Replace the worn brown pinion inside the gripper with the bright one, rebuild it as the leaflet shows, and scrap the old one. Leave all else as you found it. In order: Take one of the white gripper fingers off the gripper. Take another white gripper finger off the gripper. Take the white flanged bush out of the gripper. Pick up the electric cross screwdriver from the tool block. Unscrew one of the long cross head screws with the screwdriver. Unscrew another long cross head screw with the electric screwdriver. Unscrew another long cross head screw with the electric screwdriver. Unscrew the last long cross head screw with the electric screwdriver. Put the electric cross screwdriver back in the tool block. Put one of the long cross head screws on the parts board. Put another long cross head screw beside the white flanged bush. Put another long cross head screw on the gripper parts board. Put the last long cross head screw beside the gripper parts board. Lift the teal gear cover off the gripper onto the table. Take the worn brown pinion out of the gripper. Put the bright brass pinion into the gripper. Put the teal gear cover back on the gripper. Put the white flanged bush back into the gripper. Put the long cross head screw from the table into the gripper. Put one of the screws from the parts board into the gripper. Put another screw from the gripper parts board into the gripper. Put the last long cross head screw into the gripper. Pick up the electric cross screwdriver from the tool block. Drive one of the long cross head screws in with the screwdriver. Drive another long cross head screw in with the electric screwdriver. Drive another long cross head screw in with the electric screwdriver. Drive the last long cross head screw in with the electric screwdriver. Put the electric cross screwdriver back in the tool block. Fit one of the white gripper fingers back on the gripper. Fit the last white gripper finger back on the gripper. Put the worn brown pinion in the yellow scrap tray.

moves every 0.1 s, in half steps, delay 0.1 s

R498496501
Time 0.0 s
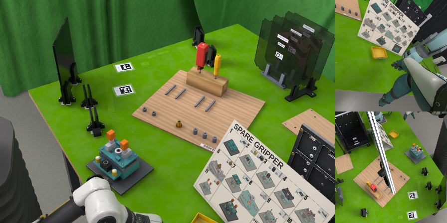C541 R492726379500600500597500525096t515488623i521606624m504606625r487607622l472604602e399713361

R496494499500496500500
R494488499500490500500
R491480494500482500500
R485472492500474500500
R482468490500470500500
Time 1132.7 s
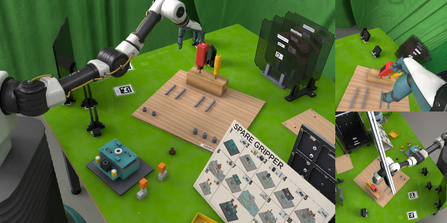C541 R529703602502600503576497565079t515500624i521594625m504594625r488594621l473592608e453690540

Re496474486
Re496472486
Re496470486
Re495468488
Re497468489
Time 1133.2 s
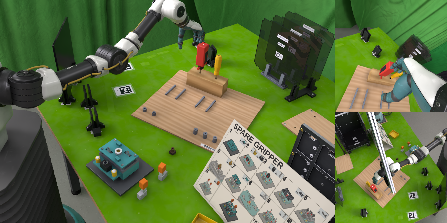C541 R529704602502600503576497565079t515500624i521594625m504594625r488594621l473592608e452684536

Re497468489
Re496466491
R496496495e496464491
Re495462493
Re495460493
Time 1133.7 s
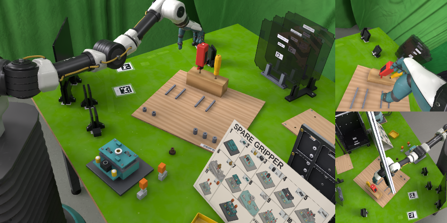C541 R529704602502600503576497565079t515500624i521594625m504594625r488594621l473592608e451677534

Re494458494
R495494497e496454495
Re495452497
Re494450499
Re496456500
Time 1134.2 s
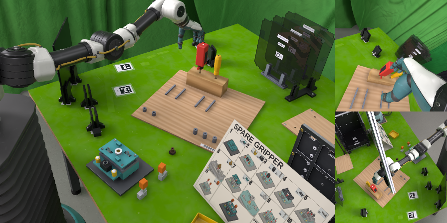C541 R529703602502600503576497565079t515500624i521594625m504594625r488594621l473592608e450667532

Re497460501
Re497464501
R496492495e499466502
Re499468502
hold
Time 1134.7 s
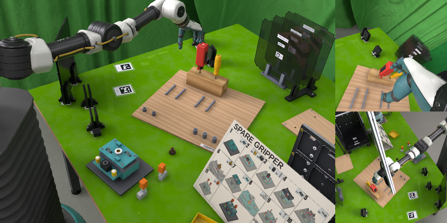C541 R529704602502600503576497565079t515500624i521594625m504594625r488594621l473592608e448658532

Re499478502
hold
hold
hold
hold
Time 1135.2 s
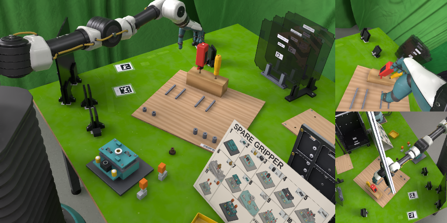C541 R529704602502600503576497565079t515500624i521594625m504594625r488594621l473592608e448654533

R487492490500496500500
R477490487500492500500
R469492485500490500500
R463490484500486500500
R451492481499480502500
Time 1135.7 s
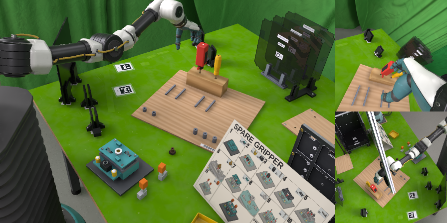C541 R525703600502600503572497569079t515500624i521594625m504594625r488594621l473592608e449667528

R438492479499474502500
R428492477497472501500
R420492475497468501500
R418490474498466503500
R419490477498466503500
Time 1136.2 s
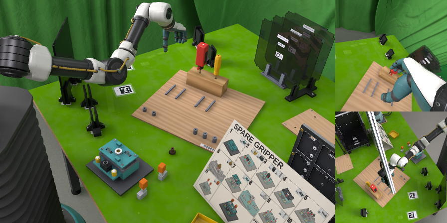C541 R508703595502600501554498584079t515500624i521594625m504594625r488594621l473592608e453682513

R427494479498466503500
R437498480499466502500
R440500480499464502500
R439500481502464501500
R441500482502466501500
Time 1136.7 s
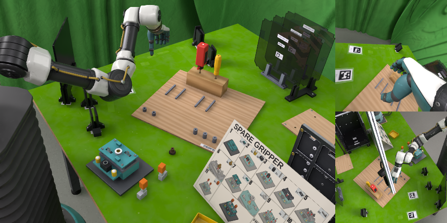C541 R491703589501600500526500597079t515500624i521594625m504594625r488594621l473592608e458687499

R442502481502466501500
R442502481499466502500
R443502479499466502500
R441500482499466502500
R438500483500466500500
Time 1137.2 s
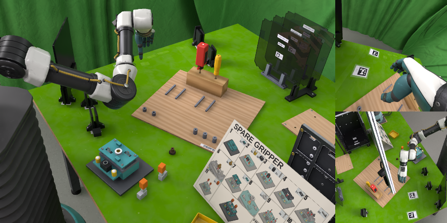C541 R477705584501600500496500600079t515500624i521594625m504594625r488594621l473592608e463685488

R438498483502466501500
R443498483502468501500
R452500487499474502500
R466500492499480502500
R479498497
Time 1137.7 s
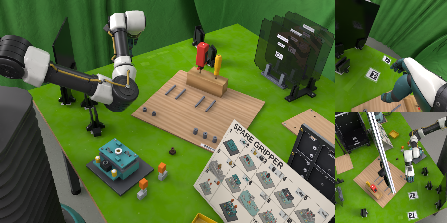C541 R463706581501600500470500595079t515500624i521594625m504594625r488594621l473592608e465683483

R491498499500496500500
hold
hold
R498496499
B500500498
B501501493
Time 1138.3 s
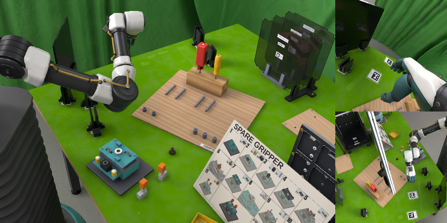C541 R462706580500600500466500594079t515500624i521594625m504594625r488594621l473592608e465683483

B502503484
B503505474
B504506465
B505507458
B505508450
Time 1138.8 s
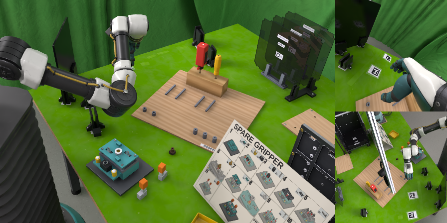C541 R468706573500600500474500596079t515500624i521594625m504594625r488594621l473592608e464683476

B506509442
B508510436
B508511431
B509512426
B509513422
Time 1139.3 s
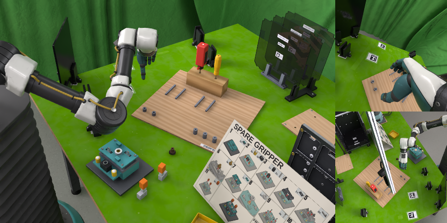C541 R483706548500600500496500600079t515500624i521594625m504594625r488594621l473592608e457683454

B509513421
B510513420
B510513419
B510513418
B509512421
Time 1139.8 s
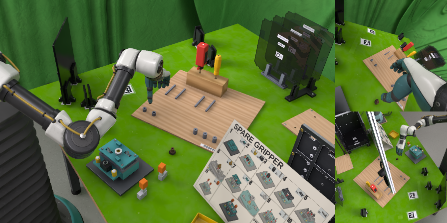C541 R493706511500600500526500597079t515500624i521594625m504594625r488594621l473592608e441683429

B509512425
B508511429
B508511434
B507510439
B506509446
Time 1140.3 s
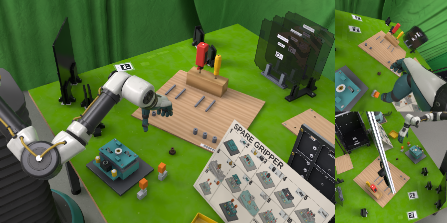C541 R493706474500600500552500586079t515500624i521594625m504594625r488594621l473592608e420683410

B506507454
B505506461
B503505470
B502504478
B501502487
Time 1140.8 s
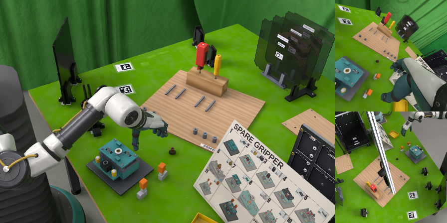C541 R488706453500600500565500576079t515500624i521594625m504594625r488594621l473592608e405683402

hold
hold
hold
E505503
E526515
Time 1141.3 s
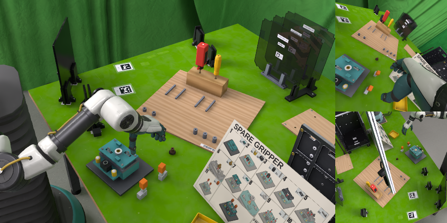C541 R487706450500600500567500574079t515500624i521594625m504594625r488594621l473592608e403683401

E555531
E577544
E582547
E563536
hold
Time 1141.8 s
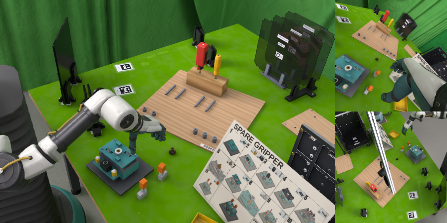C541 R487706451500600500567500574079t515500624i521594625m504594625r488594621l473592608e403683401

hold
hold
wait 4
Ri500501500
Rt500497500i501504500m500502500r500491500l500501500
Rt500493500i502507500m501507500r500470491l502480502
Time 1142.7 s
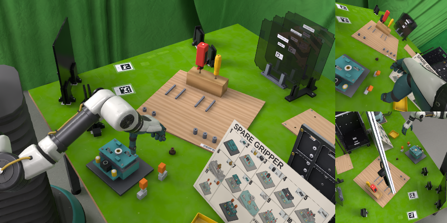C541 R487706451500600500567500574079t515500624i521594625m504594625r488594621l473592608e403683401

Rt500490499i502510499m502511500r502449464l506453488
Rt500491499i502506499m502510500r502458449l506449462
Ri501504499r502480461l503471452
Rl500494466
Rl500502486
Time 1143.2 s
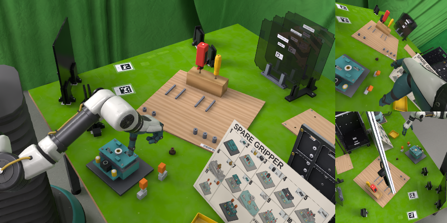C541 R487706451500600500567500574096t515488623i524604625m506605625r490540574l479537574e403683401

Rt501501501i500499501m500499500r500500495
R498508502t500512501i500485501m500488500
R496524501l500500499
R494544499t500514501m500489500
R491562497t500513500i500491499m500488500
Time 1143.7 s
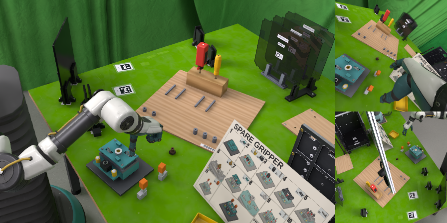C541 R487708451500600500567500574083t515497624i524592626m506596625r490540567l479539560e402684401

R491572495t500506500i500495500m500489500
R495578495t500505500i500494500m500495500
R497576494i500498500
R495576495t501509500i500495500m500498499r500500498l501501499
R493572495t501500500i500499500m500499500r501500500l501500500
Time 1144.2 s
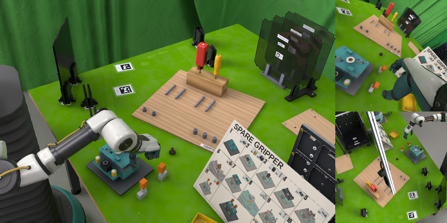C541 R486727449500600500567500574061t515508624i524584625m506585625r490540566l478539560e397691404

R492570499t500509499i500495500m500494499r500500499l501500499
R492560499t499498500i500502500m500500501r500500501l500500501
R494546499i500502500m500501500
R494528499m500502500
Rt500498500
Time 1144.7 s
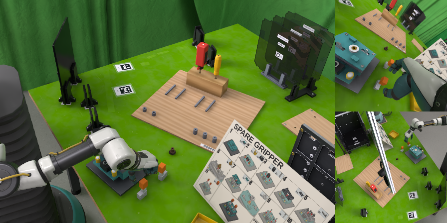C541 R484744448500600500567500574055t515512624i524582625m506583625r490540566l479539560e393699408

hold
hold
R500496500500502500500
hold
hold
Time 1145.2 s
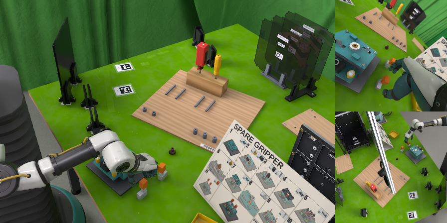C541 R484745448500600500568500574058t515511624i524583625m506583625r490540566l479539560e392700409

R498496502
hold
R500496502
hold
hold
R500498502
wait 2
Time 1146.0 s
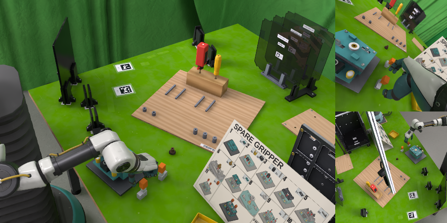C541 R484745448500600500568500574058t515511624i524583625m506583625r490540566l479539560e392700409

R498504500t500501500i500499500
R498514500t501508500i500496500m500497500r500500499l500500499
R498526500t500503500i500497500r500500499
R498532498t501509499i500495500m500495500
R500534498t500498500i500500501m500499500r500500501
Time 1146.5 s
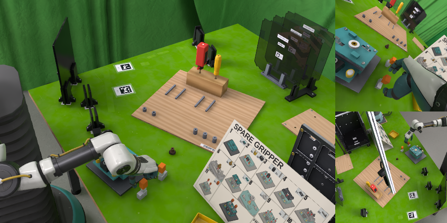C541 R484749448500600500568500574051t515515624i524580625m506581625r490540566l478539559e392701411

R500536498i500501500r500500501l501500501
R500536500
R500536502
R500534502
R500532502
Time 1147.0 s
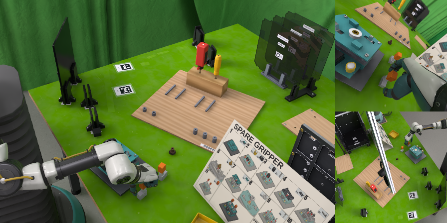C541 R485759447500600500568500574052t515514624i524580625m506580625r490540566l479539560e392705415

R500526502
R500518502
R498508500
R498500500
hold
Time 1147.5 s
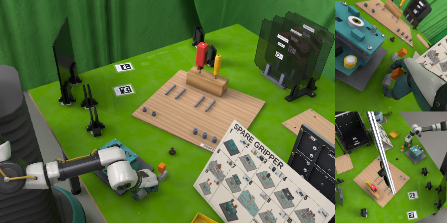C541 R485765447500600500568500574052t515514624i524580625m506580625r490540567l479539560e392707419

hold
R496496503t500503500i500499500m500499500
R493496505t500511499i500495500m500495500r500500498l500500498
Rt500504500i500498500m500498500r500500499l500500499
Rt501513498i499493499m500494499r500501498l500500498
Rt500497500i500498500m500499500r500500501l500500501
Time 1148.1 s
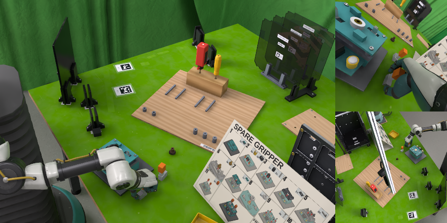C541 R484765447500600500568500574042t515520624i524577625m506577625r490540565l479539559e391707418

Ri500499500
hold
hold
hold
Rt500504500i500496500m500496500
hold
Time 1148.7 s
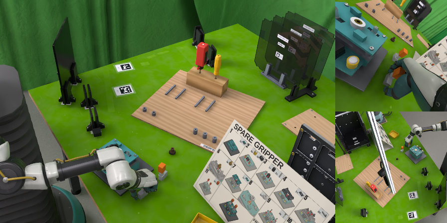C541 R484765447500600500568500574043t515518624i524575625m506576625r490540566l479539560e391707419

Rt500504500i500496500m500496500
Rt500504500i500496500m500496500
Ri500496500m500496500
Rt500503500i500496500m500496500
Rt500504499i500499499m500499499
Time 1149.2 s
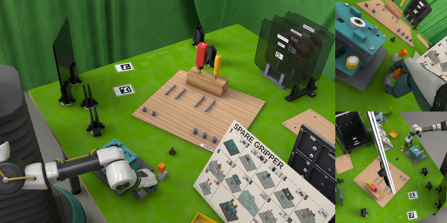C541 R484765447500600500568500574033t515522624i524570625m506570625r490540566l479539560e391707419

Rt501514497i499495499m500495498r500500497l500500498
Rt502524493i499490497m500491496
Rt502524493i499488497m500489496r500500497l501500497
Rt502524493i499487497m500487496r500500497
Rr500500497l501501498
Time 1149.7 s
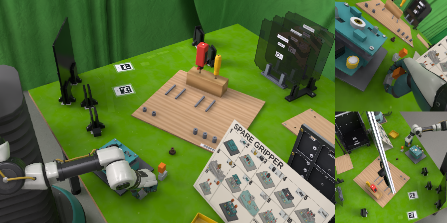C541 R484765447500600500568500574029t515525624i524569625m507569625r490540563l479539557e391707419

Rm499488496r500500497l501500498
Rr500500497l500500498
hold
Rr500501497l500500498
hold
R498494500
R498482500r499501499l500501499
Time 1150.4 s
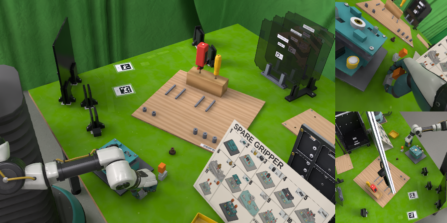C541 R484765447500600500568500574029t515525624i524568625m506569625r491540558l479540553e391707419

R498468502
R499452504
R497442507r500501499l500501499
R496434503
R496434503
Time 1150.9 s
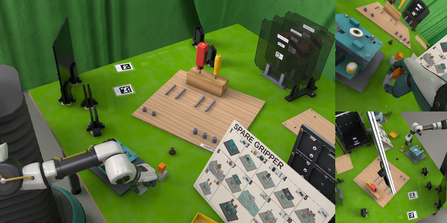C541 R484757448500600500568500574029t515525624i524569625m506569625r490541557l478541552e391705415

R495434505
R494436511
R487444518
R478450526
R471456535
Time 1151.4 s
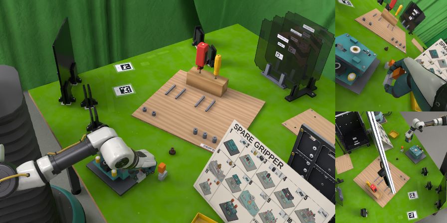C541 R483741450500600500568500574029t515525624i524569625m506569625r490542556l478541551e392698407

R466462540
R460470545
R459480547
R457490549
R460494553
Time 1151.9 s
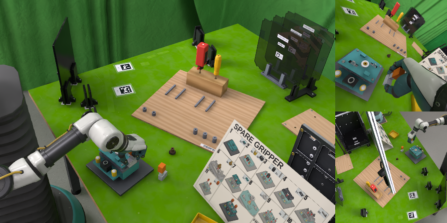C541 R474733459500600500568500574029t515525624i524569625m506569625r490542556l478541551e389699406

R460498553
R460498553
R459498549500502500500
R459496547
R457502549
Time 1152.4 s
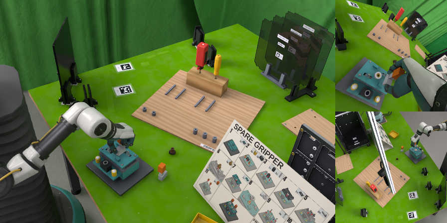C541 R464733472500600500568500573029t515525624i524569625m506569625r490542556l478541551e382710417

R459508549
R468508543
R479504532
R489502518
hold
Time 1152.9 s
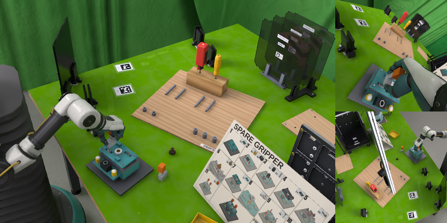C541 R455735482500600500568500573029t515525624i524569625m506569625r490542556l478541551e374720434

hold
hold
R500496502
hold
R502498502
hold
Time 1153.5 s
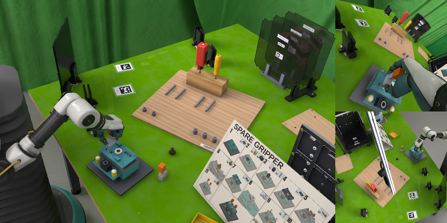C541 R455735483500600500568500573029t515525624i524569625m506569625r490542556l478541551e374721436

hold
hold
R498498502
R498500500
R498502500
R500504498
